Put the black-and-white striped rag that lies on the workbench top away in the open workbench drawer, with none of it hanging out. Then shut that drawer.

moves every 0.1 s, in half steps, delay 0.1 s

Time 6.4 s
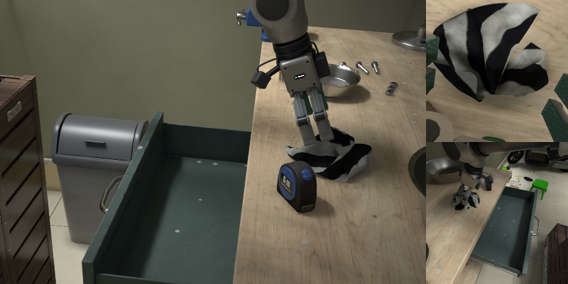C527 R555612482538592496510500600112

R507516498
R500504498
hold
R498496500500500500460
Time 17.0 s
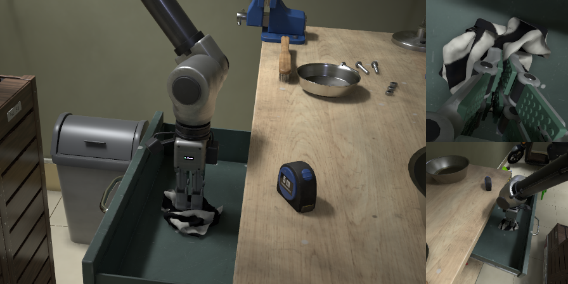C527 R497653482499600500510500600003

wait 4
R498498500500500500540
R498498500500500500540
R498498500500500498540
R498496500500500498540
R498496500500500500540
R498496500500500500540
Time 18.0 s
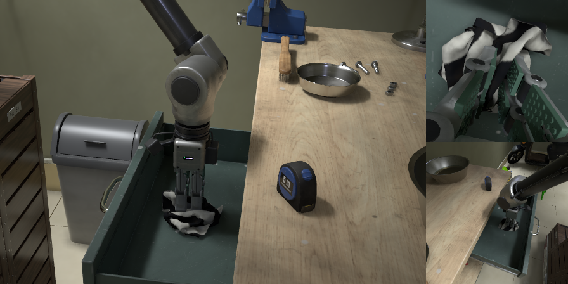C527 R497653482500600500510500599025

R498498500500500500528
hold
hold
hold
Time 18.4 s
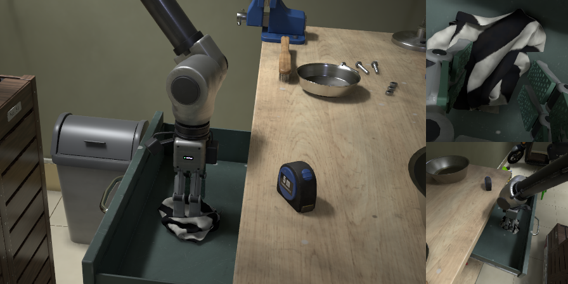C527 R497653482500600500510500599072

R499488498
R499468498
R496444499
R496420499
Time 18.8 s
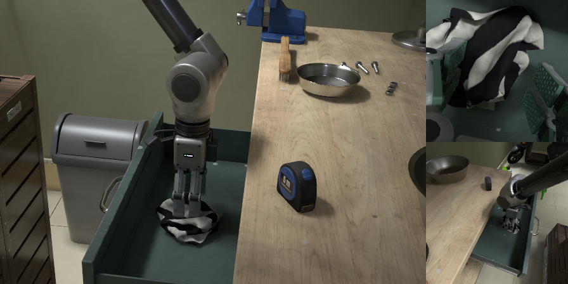C527 R497651482500600500510500599072

R488404499
R472400497
R449412498500500500500
R429434497
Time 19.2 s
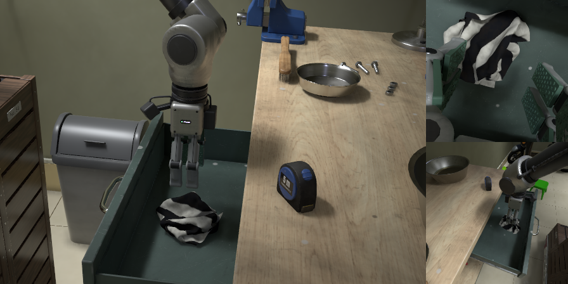C527 R495633482500600500510500600072

R425458496500500500500
R435476497
R457488498
R480494499
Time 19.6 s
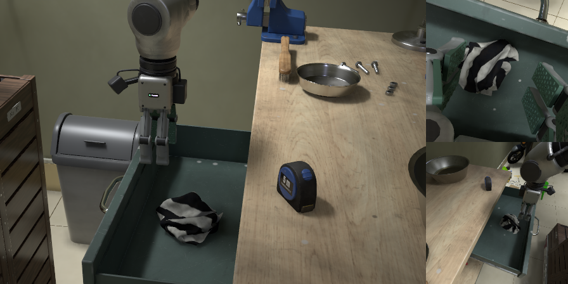C527 R481623481501600500510500600072

R494496499
hold
hold
R475500500500502500460
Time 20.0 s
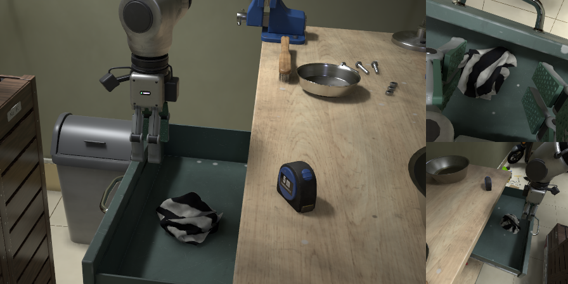C527 R479623481500600500510500600072

R449502500500502500460
R418502499500500500460
R402506499
R393520501500500500460
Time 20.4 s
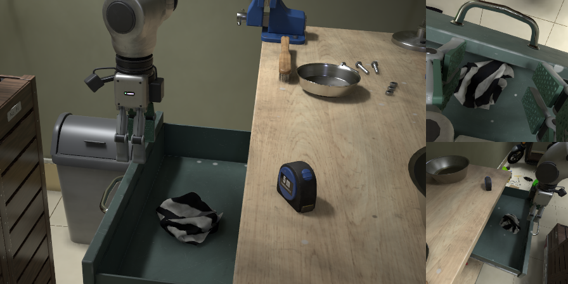C527 R469623481500600500511500599070

R397540502500500500464
R417564503
R440582502
R467588502
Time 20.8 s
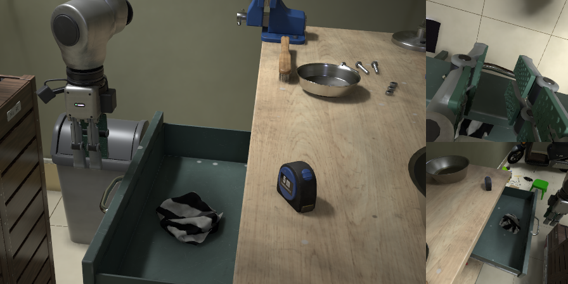C527 R449632481501600500510500599028

R487582501
R517560498
R540536495500500498500
R560514492503500495500
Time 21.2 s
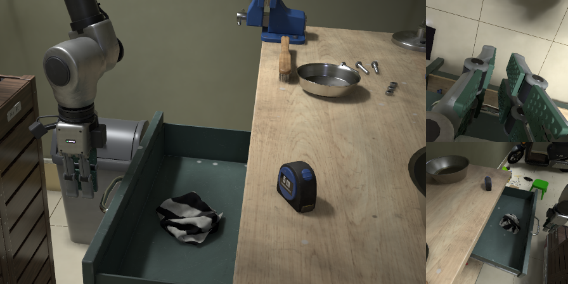C527 R446649482500600500510500599016

R572502491504500491500
R594500488504500484500
R606502487505500479500
R610502486506500475500
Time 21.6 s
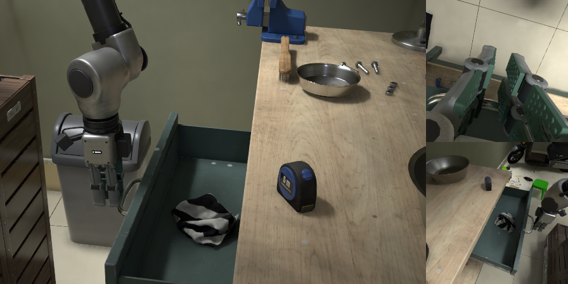C527 R461651480506600502510497599016

R608502487507500473500
R608500487505498472500
R608500487505498470500
R608500487503498470500
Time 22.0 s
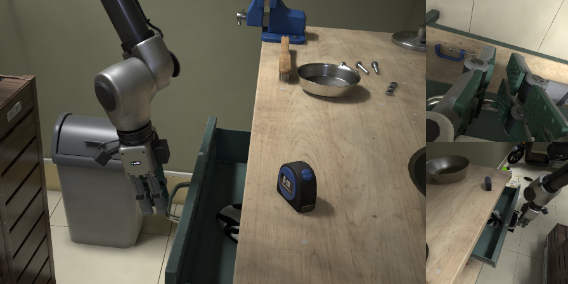C527 R483653478523597506509492599016

R604500486501498469500
R595498488501498471500
R581498489500500475500
R566496491500500482500
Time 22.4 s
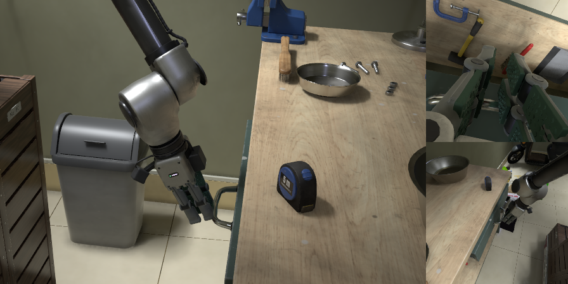C527 R505654476542590507506489599016

R555496493499500487500
R547494493
R536494494
R519494496500500498500
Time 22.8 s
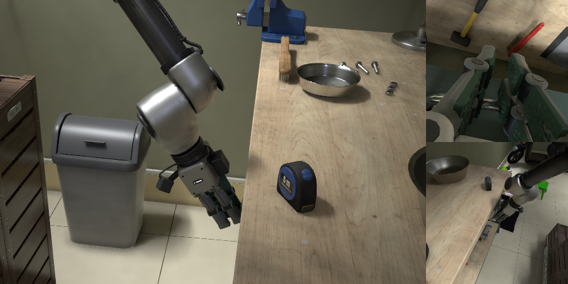C527 R517655475550586507505490599016

R504496499
hold
hold
hold
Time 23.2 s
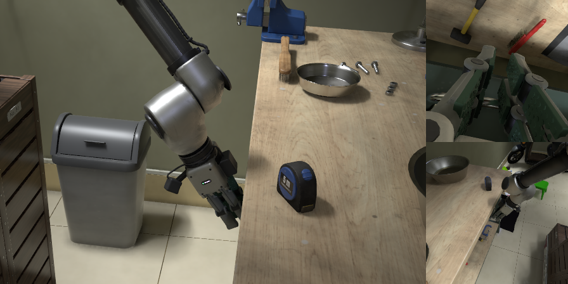C527 R520654474550586507505489599016

R498496500
R485496501
R468494503500500500540
R445490505500500500540
R433482506500500500540
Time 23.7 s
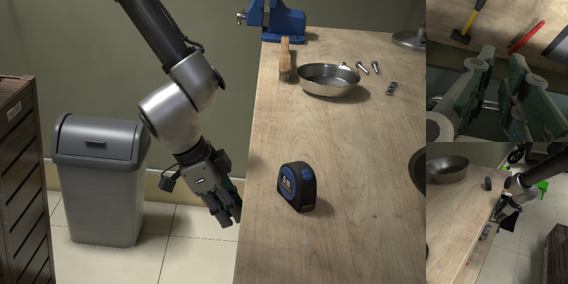C527 R516654475551586507505490599016

R429474505502500500540
R435468507502500500540
R448470504502500500540
R464478504500498500540
